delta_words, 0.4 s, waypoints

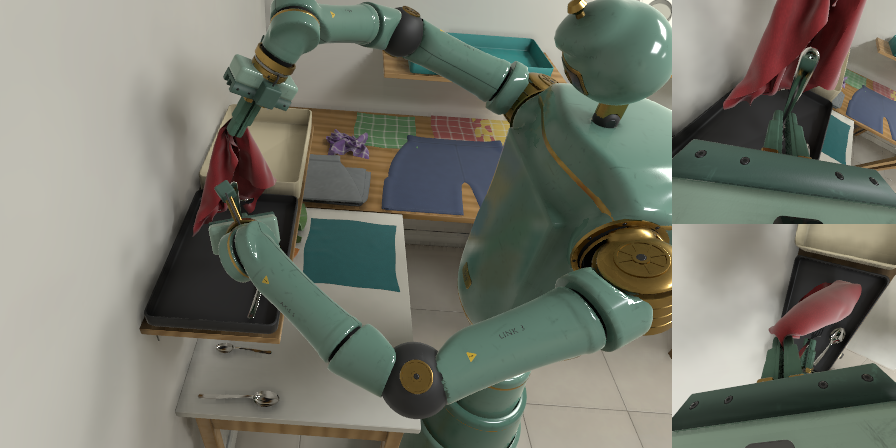R -154 442 721, -50 86 -10, 77 49 40, 3. L -149 595 646, -24 48 84, 96 -3 29, 6. Base. Camera 1028, 4 68 73, 100 -5 0

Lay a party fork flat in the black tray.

R left 1 down 1 away 3 open 1 L up 4 near 10 tipnear 5 cw 3 tipleft 2 close 2 B500500500
